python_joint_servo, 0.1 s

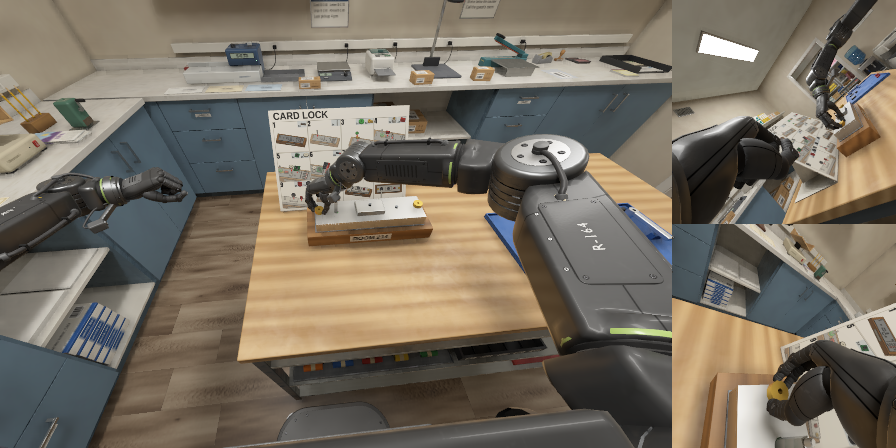R joints 94 21 -110 78 97 -36 2, 602 1 93, -1 0 -100, 60 80 -1, 19, tips 13 23 104, 21 54 105, 5 55 105, -8 33 51, -17 33 46. L joints 79 59 -93 56 -3 68 76, 598 321 170, 29 -62 -73, -24 69 -68, 0, tips 29 -54 85, 17 -35 54, 4 -34 54, -8 -32 49, -19 -32 46. Torso joints 782. Base. Head -5 48. Camera 133 -5 551, 66 -6 -75, -9 -100 0
right.servo_j([1.642, 0.372, -1.920, 1.354, 1.698, -0.628, 0.039])
right.gripper.move(0.019)
right.move_thumb(0.013, 0.023, 0.104)
right.move_index(0.021, 0.054, 0.105)
right.move_middle(0.005, 0.055, 0.105)
right.move_ring(-0.008, 0.033, 0.051)
right.move_little(-0.017, 0.033, 0.046)
left.servo_j([1.374, 1.028, -1.624, 0.986, -0.055, 1.193, 1.322])
left.gripper.move(0.000)
left.move_thumb(0.029, -0.054, 0.085)
left.move_index(0.017, -0.035, 0.054)
left.move_middle(0.004, -0.034, 0.054)
left.move_ring(-0.008, -0.032, 0.049)
left.move_little(-0.019, -0.032, 0.046)
torso.move(0.782)
base.move(0.000, 0.000, 0.000)
head.move(-0.086, 0.838)

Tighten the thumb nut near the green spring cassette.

right.servo_j([1.754, 0.322, -2.072, 1.475, 1.305, -0.634, 0.843])
right.gripper.move(0.004)
right.move_thumb(0.014, 0.034, 0.101)
right.move_index(0.019, 0.048, 0.103)
right.move_middle(0.005, 0.048, 0.103)
right.move_ring(-0.008, 0.033, 0.049)
right.move_little(-0.017, 0.033, 0.044)
left.servo_j([1.374, 1.029, -1.625, 0.988, -0.055, 1.191, 1.322])
left.move_thumb(0.029, -0.055, 0.085)
left.move_index(0.017, -0.035, 0.053)
left.move_ring(-0.008, -0.032, 0.050)
left.move_little(-0.018, -0.031, 0.046)
